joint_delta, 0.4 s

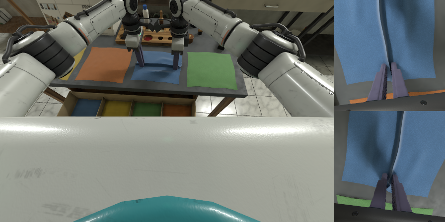R joints 77 1 -74 43 70 -91 -46, 594 -45 814, 0 0 -100, 100 -7 0, 11. L joints 77 11 -73 46 71 -91 -61, 613 137 813, 1 0 -100, -100 8 -1, 11. Torso joints 312. Base. Head 0 66. Camera 128 0 1258, 41 0 -91, 0 -100 0

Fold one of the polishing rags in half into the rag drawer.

R496500499498498505498496 L498496500490500503497496
